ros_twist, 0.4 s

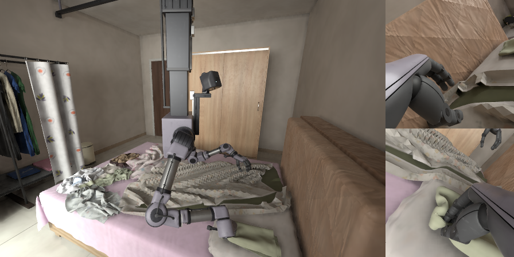R 287 -277 572, 5 14 -99, 33 93 15, 4, tips 15 37 125, 21 56 126, 5 56 126, -11 55 122, -30 56 110. L 496 189 723, 30 -31 -90, -63 64 -43, 46, tips 14 -16 124, 23 -77 125, 5 -77 125, -13 -77 122, -34 -78 110. Base. Camera 132 -1010 1380, -5 97 -25, 100 5 1

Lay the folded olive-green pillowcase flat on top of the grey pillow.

right_twist: {linear: {x: -0.001, y: -0.027, z: 0.058}, angular: {x: 0.00, y: 0.00, z: -0.05}}
right_gripper: {position: 0.032}
right_thumb: {thumb_x: 0.001, thumb_y: -0.038, thumb_z: -0.003}
right_index: {index_x: 0.004, index_y: 0.035, index_z: -0.001}
right_middle: {middle_x: 0.000, middle_y: 0.037, middle_z: 0.000}
right_ring: {ring_x: -0.004, ring_y: 0.033, ring_z: 0.000}
right_little: {little_x: -0.007, little_y: 0.030, little_z: 0.000}
left_twist: {linear: {x: 0.000, y: 0.000, z: 0.000}, angular: {x: 0.00, y: 0.00, z: 0.00}}
left_gripper: {position: 0.046}
left_thumb: {thumb_x: 0.000, thumb_y: 0.000, thumb_z: 0.000}
left_index: {index_x: 0.000, index_y: 0.000, index_z: 0.000}
left_middle: {middle_x: 0.000, middle_y: 0.000, middle_z: 0.000}
left_ring: {ring_x: 0.000, ring_y: 0.000, ring_z: 0.000}
left_little: {little_x: 0.000, little_y: 0.000, little_z: 0.000}
cmd_vel: {linear: {x: 0.000, y: 0.000}, angular: {z: 0.000}}
